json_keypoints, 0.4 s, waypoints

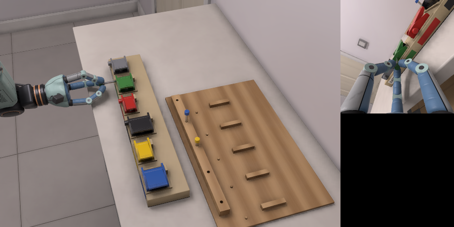R 271 585 43, 100 4 1, 1 0 -100, 8, tips 0 -12 146, 11 5 146, -10 6 146. Base. Camera 280 -265 794, 16 67 -73, 97 -23 0
{"arm": {"points": [151.0, 579.4, 42.1, 270.8, 584.6, 56.8, 271.0, 584.5, 28.9], "thumb": [0.0, -12.2, 146.0], "index": [10.8, 5.4, 146.5], "middle": [-10.0, 5.8, 146.1]}, "base": [0.0, 0.0, 0.000]}

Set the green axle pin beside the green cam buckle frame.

{"arm": {"points": [158.7, 580.5, 43.1, 278.6, 585.6, 52.8, 278.6, 585.6, 32.8], "thumb": [0.0, -4.6, 142.2], "index": [-0.5, -0.3, 140.4], "middle": [0.9, 0.1, 139.6]}, "base": [0.0, 0.1, 0.000]}
